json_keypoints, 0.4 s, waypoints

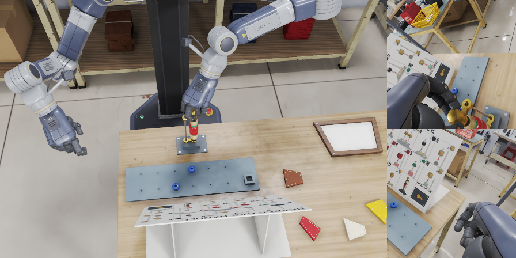R 529 -270 203, -9 33 -94, 97 26 0, 28, tips 16 17 107, 16 76 108, 6 44 74, -10 40 66, -22 39 59. L 441 53 196, 0 1 -100, -76 66 1, 16, tips 16 -31 124, 24 -62 125, 6 -62 124, -10 -40 59, -21 -40 54. Base. Camera 1102 -10 1101, -55 5 -83, 9 100 0
{"right": {"points": [539.3, -309.7, 316.1, 505.6, -275.9, 203.5, 551.4, -263.5, 203.5], "thumb": [16.1, 17.4, 106.5], "index": [16.3, 76.3, 107.6], "middle": [6.3, 43.6, 74.1], "ring": [-9.9, 39.9, 65.8], "little": [-21.5, 39.2, 59.4]}, "left": {"points": [441.0, 51.3, 316.0, 427.3, 64.5, 196.2, 454.5, 40.9, 195.9], "thumb": [16.0, -30.9, 123.7], "index": [24.3, -62.0, 124.8], "middle": [5.8, -61.8, 124.4], "ring": [-9.7, -40.0, 59.0], "little": [-21.2, -40.4, 53.6]}, "base": [0.0, 0.0, 0.000]}

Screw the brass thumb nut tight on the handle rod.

{"right": {"points": [539.2, -309.9, 316.1, 505.4, -276.1, 203.5, 551.3, -263.7, 203.5], "thumb": [16.2, 17.3, 106.6], "index": [16.0, 76.8, 107.3], "middle": [6.3, 43.7, 73.7], "little": [-21.6, 39.2, 59.3]}, "left": {"points": [442.2, 52.6, 316.8, 439.5, 63.5, 196.9, 445.4, 43.0, 196.7], "thumb": [15.7, -49.4, 117.9], "index": [21.8, -51.2, 122.0], "middle": [5.3, -53.0, 120.7], "ring": [-10.6, -41.8, 56.4], "little": [-21.2, -41.4, 51.6]}, "base": [0.0, 0.1, 0.000]}
